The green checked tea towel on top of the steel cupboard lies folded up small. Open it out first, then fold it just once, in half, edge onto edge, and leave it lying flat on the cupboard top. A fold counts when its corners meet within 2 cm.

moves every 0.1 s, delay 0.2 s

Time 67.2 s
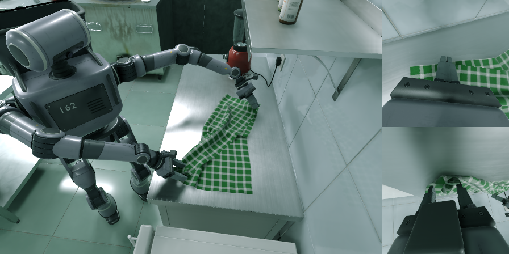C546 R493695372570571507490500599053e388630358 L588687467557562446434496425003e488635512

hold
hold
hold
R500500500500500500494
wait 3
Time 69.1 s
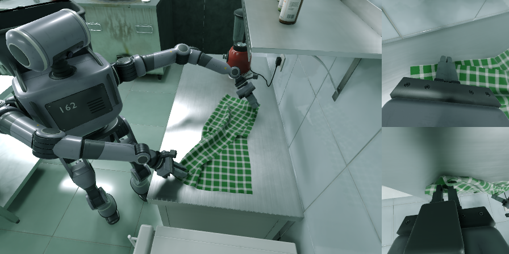C546 R493695372570571507490500599016e388630358 L588687467557562446434495425003e488635512

R500500500500500500496
hold
R500501500500500500496
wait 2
R500500500
hold
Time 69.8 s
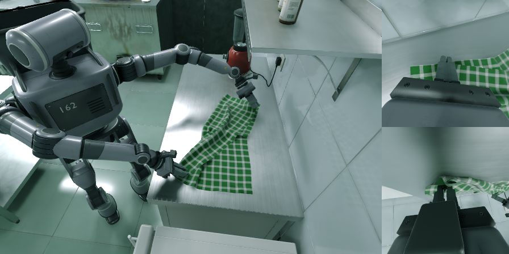C546 R493695372570571507490500599012e388630358 L588687467557562446434495425003e488635512

L499500500
R500499500499500500500 L497497500503501501500
R500497500498500499500e499500498 L494493501506501501500
R500494500497498499500 L488487502511502502500
R499491500495497498500 L482482505516504502500
R498488501492494498500e499490498 L477477508521506503500
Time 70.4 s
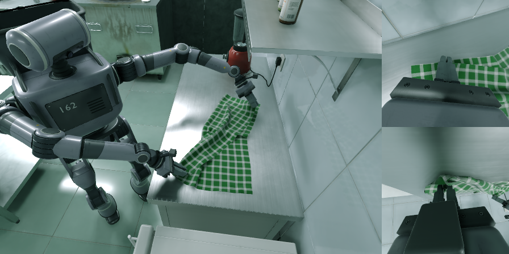C546 R493694372571571506489503599011e388630357 L585684467555568451433501426003e486635514

R497487503488492498500e497492496 L473476513523509504500
R497486503484489499500e496495495 L466476516522513506500
R496485504481486500500e497490498 L460477519520518509500
R495484505478482501500e498486500 L456479523517523511500
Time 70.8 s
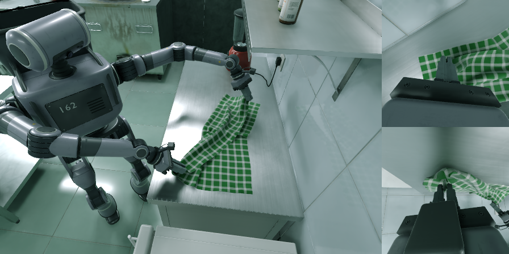C546 R492689373572570502479519596012e387626356 L573675472546583467424517438002e482636519

R494485506475480502500e500489501 L454482525513526513500
R493486507472477504500e499489502 L453486527510527513500
R492489508471474505500 L453488527508529512500
R491491508471472506500 L452492526506531511500
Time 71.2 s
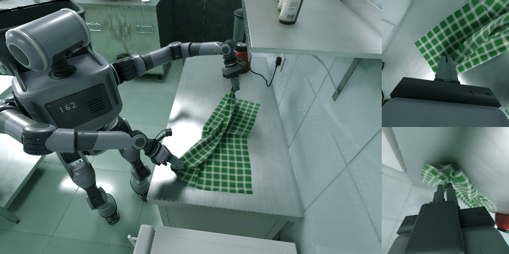C546 R490683375569572497453549573012e386621356 L554667482521594473405513471002e479637523

R489495506472471507500 L450496525504532509500e486510513
R486498505473469509500 L449502525503532507500e479511518
R483499505474468510500 L448507524501533505500e472505523
R481500505476466510500 L449512523500534504500e467498525
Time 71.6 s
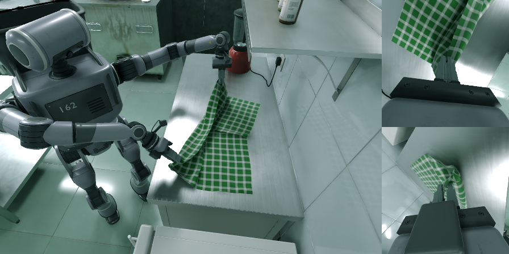C546 R485680378563577494426563524012e386616358 L534664493500597475401503514002e473641529

R480499504477466510500 L449514521499534503500e463493525
R478500503478466510500 L449516519499533503500e460488524
R477501504480466510500 L448517518498532503500e458481522
R477501503483469509500e496498495 L448517517497530504500e459476518
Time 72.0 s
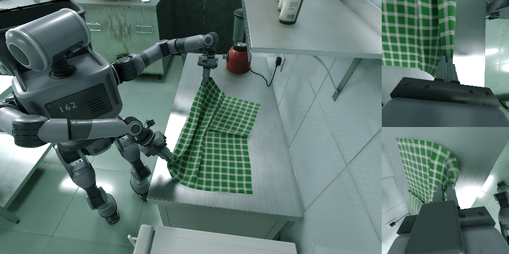C546 R477680380554584495420549466012e383612356 L514670502486597480417500556002e458639540

R476502503485472507500e492494492 L447516515497528506500e460472513
R475505503487475505500 L447515513497525507500e464473509
R475507502488476505500 L447516511496523508500e468473505
R477512502488473507500 L451522512496525508500e473481503
